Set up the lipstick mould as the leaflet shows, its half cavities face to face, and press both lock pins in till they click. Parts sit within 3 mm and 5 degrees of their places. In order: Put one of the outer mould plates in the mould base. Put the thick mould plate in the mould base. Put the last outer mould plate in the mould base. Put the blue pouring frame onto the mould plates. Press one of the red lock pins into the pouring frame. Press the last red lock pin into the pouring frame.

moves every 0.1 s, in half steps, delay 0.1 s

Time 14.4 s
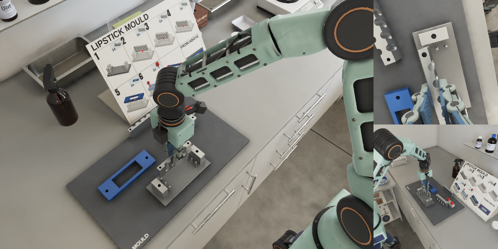C555 R490693359501600504572502431012e560576348

R500508500502500500500
R500514498
R498516498502500500500
R498514498502500502500
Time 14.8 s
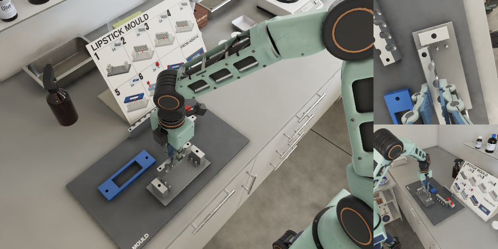C555 R490696359501600505572503431012e559576348

R500510500
hold
hold
hold
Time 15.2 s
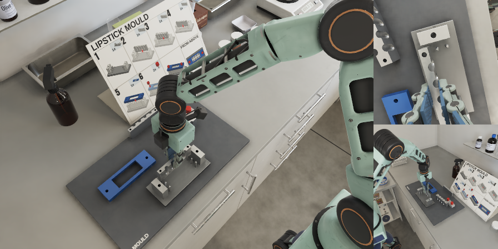C555 R490698359500600505572504431012e559577348

R498500498
R498502498502500500500
hold
R500504500
